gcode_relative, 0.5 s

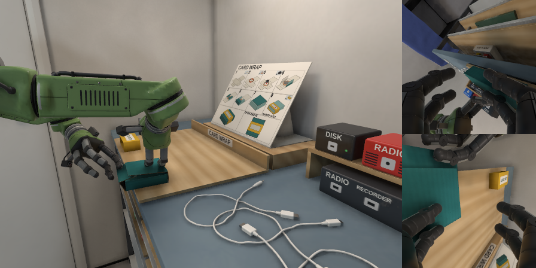R 498 -19 95, 2 79 -62, 3 62 79, 78, tips 18 -46 147, 18 48 146, -18 48 146, -18 -48 146. L 375 -32 56, 39 -81 -43, 63 58 -51, 40, tips 19 28 147, 18 -28 147, -18 -28 147, -18 28 147. Base. Camera 365 -675 308, 39 88 -27, 91 -41 -3

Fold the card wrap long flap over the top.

T1 G91 G1 X-0.3 Y0.2 Z0.2 A0.0 B0.0 C0.0 S85.0
T1 M100 (thumb) 0.1 -1.1 0.3
T2 G91 G1 X6.5 Y-0.8 Z4.9 A-0.4 B-7.7 C0.0 S40.0
